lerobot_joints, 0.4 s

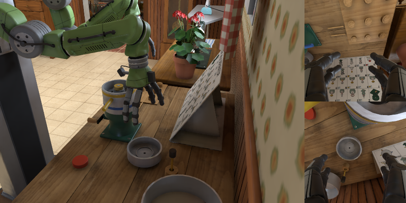R joints -22 31 10 62 137 117 82, 609 -8 160, 14 -3 -99, 17 99 0, 126, tips 19 -73 146, 18 73 147, -18 73 147, -18 -73 147. L joints 28 5 -10 131 63 -138 -61, 438 342 206, 34 0 -94, 0 100 0, 69, tips 19 43 146, 18 -43 146, -18 -43 146, -18 42 146. Torso joints 792. Base. Camera 924 -623 574, -37 79 -48, 90 43 1
{"right_j1.pos": -21.7, "right_j2.pos": 30.8, "right_j3.pos": 9.5, "right_j4.pos": 61.8, "right_j5.pos": 136.6, "right_j6.pos": 116.6, "right_j7.pos": 81.7, "right_grip.pos": 100, "right_thumb_x.pos": 18.5, "right_thumb_y.pos": -73.2, "right_thumb_z.pos": 146.3, "right_index_x.pos": 18.4, "right_index_y.pos": 72.8, "right_index_z.pos": 146.6, "right_middle_x.pos": -18.4, "right_middle_y.pos": 73.3, "right_middle_z.pos": 147.0, "right_ring_x.pos": -18.4, "right_ring_y.pos": -72.6, "right_ring_z.pos": 146.7, "left_j1.pos": 28.0, "left_j2.pos": 5.3, "left_j3.pos": -9.9, "left_j4.pos": 130.7, "left_j5.pos": 62.6, "left_j6.pos": -138.5, "left_j7.pos": -60.9, "left_grip.pos": 55, "left_thumb_x.pos": 18.6, "left_thumb_y.pos": 42.6, "left_thumb_z.pos": 146.1, "left_index_x.pos": 18.4, "left_index_y.pos": -42.8, "left_index_z.pos": 146.3, "left_middle_x.pos": -18.4, "left_middle_y.pos": -42.8, "left_middle_z.pos": 146.3, "left_ring_x.pos": -18.4, "left_ring_y.pos": 42.4, "left_ring_z.pos": 146.3, "t1.pos": 792.4, "forward.pos": 0.0, "left.pos": 0.0, "turn_left.pos": 0.0}

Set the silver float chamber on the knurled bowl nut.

{"right_j1.pos": -18.5, "right_j2.pos": 32.2, "right_j3.pos": 1.1, "right_j4.pos": 55.4, "right_j5.pos": 147.1, "right_j6.pos": 93.2, "right_j7.pos": 87.7, "right_grip.pos": 100, "right_thumb_x.pos": 18.5, "right_thumb_y.pos": -73.3, "right_thumb_z.pos": 146.3, "right_index_x.pos": 18.4, "right_index_y.pos": 72.5, "right_index_z.pos": 147.1, "right_middle_x.pos": -18.4, "right_middle_y.pos": 72.4, "right_middle_z.pos": 147.0, "right_ring_x.pos": -18.4, "right_ring_y.pos": -72.1, "right_ring_z.pos": 147.3, "left_j1.pos": 28.1, "left_j2.pos": 5.4, "left_j3.pos": -9.9, "left_j4.pos": 130.6, "left_j5.pos": 62.6, "left_j6.pos": -138.4, "left_j7.pos": -60.9, "left_grip.pos": 56, "left_thumb_x.pos": 18.6, "left_thumb_y.pos": 42.8, "left_thumb_z.pos": 146.1, "left_index_x.pos": 18.4, "left_index_y.pos": -43.4, "left_index_z.pos": 146.3, "left_middle_x.pos": -18.4, "left_middle_y.pos": -43.1, "left_middle_z.pos": 146.3, "left_ring_x.pos": -18.4, "left_ring_y.pos": 42.7, "left_ring_z.pos": 146.3, "t1.pos": 792.4, "forward.pos": 0.0, "left.pos": 0.2, "turn_left.pos": 0.0}
